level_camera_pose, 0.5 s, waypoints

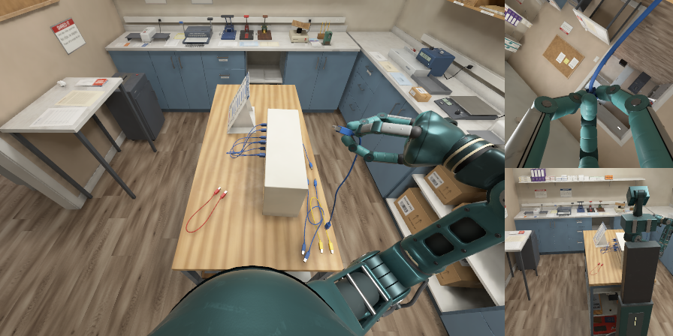R 203 255 314, -83 21 52, -50 17 -85, 9, tips 0 -8 152, 16 9 155, 10 -6 134. Base. Head 0 50. Camera 822, 0 77 64, 100 0 0
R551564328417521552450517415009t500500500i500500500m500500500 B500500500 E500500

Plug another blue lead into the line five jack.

R550563328417520552451517415000t500510494i487493494m499500500
